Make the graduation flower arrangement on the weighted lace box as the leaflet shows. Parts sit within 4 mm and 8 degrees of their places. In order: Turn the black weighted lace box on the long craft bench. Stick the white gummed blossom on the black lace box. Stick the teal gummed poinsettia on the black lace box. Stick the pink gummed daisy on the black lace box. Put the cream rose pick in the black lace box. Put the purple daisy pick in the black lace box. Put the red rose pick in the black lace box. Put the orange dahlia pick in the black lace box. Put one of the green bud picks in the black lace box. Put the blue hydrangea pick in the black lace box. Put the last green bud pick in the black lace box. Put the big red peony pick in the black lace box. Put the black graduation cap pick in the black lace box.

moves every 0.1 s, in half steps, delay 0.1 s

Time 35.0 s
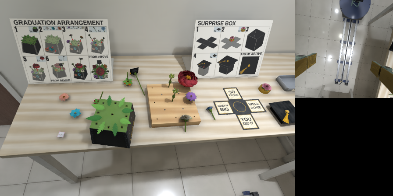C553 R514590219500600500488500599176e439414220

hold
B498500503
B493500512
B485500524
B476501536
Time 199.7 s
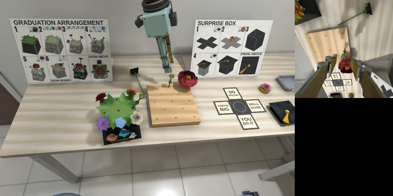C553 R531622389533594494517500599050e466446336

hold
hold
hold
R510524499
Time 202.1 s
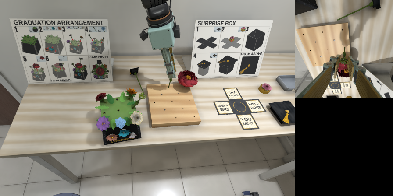C553 R537631388533594496514499599026e472452339

R500468502
R500486502
hold
hold
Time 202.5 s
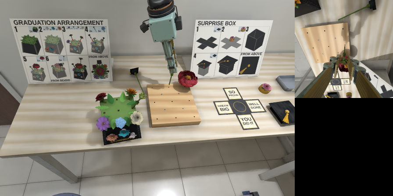C553 R536624388533594495514500599026e470447336

R496488500498492500500
R492476495496482500500
R487464491492472501500
R483462487490466501500
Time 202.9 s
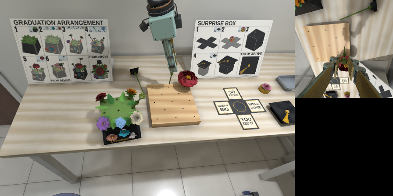C553 R536622388534594496508501600026e469446335

R481462485488464501500
R481460487488462501500
R481462487486462501500
R481462485486462501500
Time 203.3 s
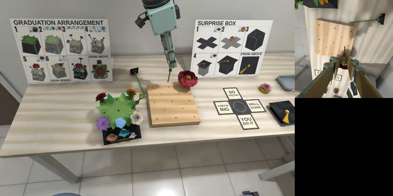C553 R532614385534594498482508598026e465438330

R479464483486464501500
R477464480486464503500
R475466480486464503500
R473468480486462501500
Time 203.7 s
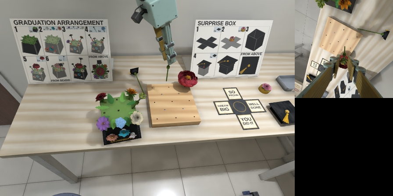C553 R528606382534594499456517588026e460431324

R471470478488462501500
R471472478486462501500
R469472478486462503500
R467474480486464503500
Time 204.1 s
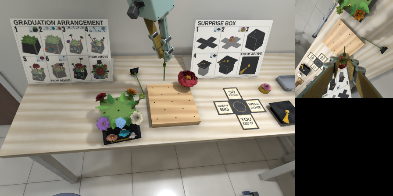C553 R522599377534594500434524571026e455425319

R465476478486464501500
R463478478486462501500
R465480478486462501500
R466480476486464503500
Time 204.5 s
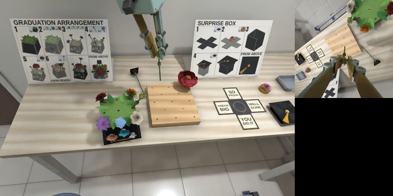C553 R515594373534594501417530548026e449419313

R468482474486464503500
R466482474484462503500
R466482476486462501500
R464484476486464501500
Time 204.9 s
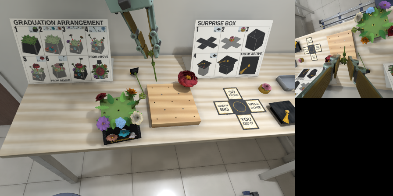C553 R508590368533594501408532520026e444414308

R464486476486464501500
R464490474484464503500
R466494474484462503500
R466494474486462503500
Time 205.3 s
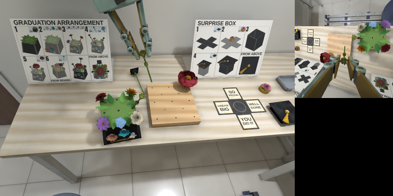C553 R500587363533594501406533492026e439410304

R466494476486462503500
R464494476486464503500
R464496476486464503500
R466498474486464503500
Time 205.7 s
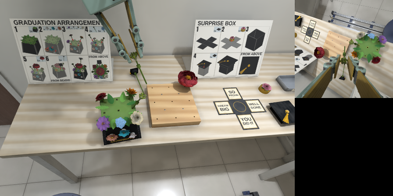C553 R493586358532595501412530463026e435407300

R466500474486462503500
R466500476486462503500
R464500476486462503500
R465500478486464503500
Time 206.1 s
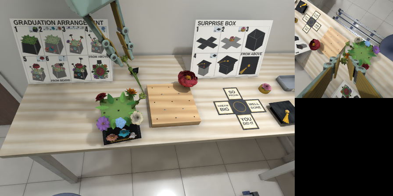C553 R486585353531595500425524438026e431404296

R465502478484464505500
R467502478484464505500
R467506478486462505500
R467508478486462503500
